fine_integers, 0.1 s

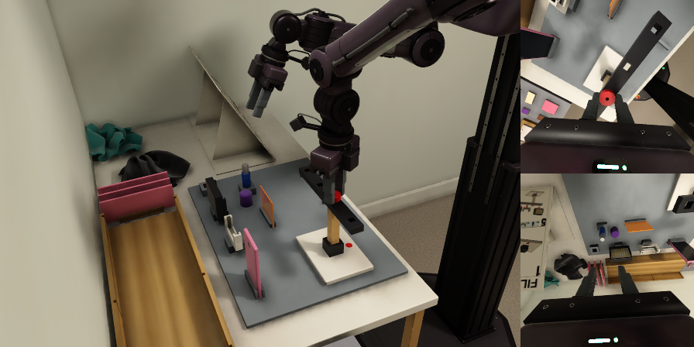R 473 -254 269, 43 0 -90, 1 100 0, 40. L 410 49 191, -1 2 -100, -88 -47 0, 28. Base. Camera 801 734 777, -26 -79 -56, -93 35 -6
47334,-25401,26940,129,27015,9,3965,40989,4898,19087,-26840,16044,303,2800,0,0,0

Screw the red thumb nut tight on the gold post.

47303,-25390,26778,124,27038,4,3965,40971,4926,19121,-21982,22271,346,30,-1,-9,-1
